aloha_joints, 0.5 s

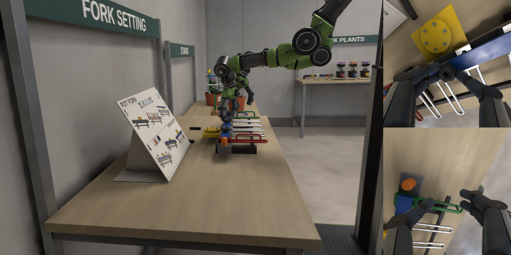R joints 0 5 91 14 -69 152, 525 -204 131, -16 -8 -99, -88 -44 17, 46, tips 0 -32 145, 12 31 147, -12 31 147. L joints -14 29 53 28 -92 69, 599 58 110, 11 15 -98, -55 -82 -18, 26, tips 0 23 144, 12 -21 146, -12 -20 146. Torso joints 836. Base. Camera 533 1370 396, 17 -95 -24, -99 -17 -4
[-0.252, 0.507, 0.923, 0.486, -1.605, 1.202, 0.21, 0.000, 0.023, 0.144, 0.012, -0.021, 0.146, -0.012, -0.020, 0.146, -0.009, 0.088, 1.583, 0.237, -1.199, 2.657, 0.36, 0.000, -0.032, 0.145, 0.012, 0.031, 0.147, -0.012, 0.031, 0.147, 0.836, 0.000, 0.000, 0.000]

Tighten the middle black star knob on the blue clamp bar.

[-0.300, 0.598, 0.768, -0.042, -1.886, -0.080, 0.09, 0.000, 0.004, 0.138, 0.012, -0.007, 0.141, -0.012, -0.007, 0.142, -0.009, 0.090, 1.581, 0.236, -1.199, 2.657, 0.36, 0.000, -0.032, 0.146, 0.012, 0.031, 0.147, -0.012, 0.030, 0.147, 0.836, 0.000, 0.000, 0.000]
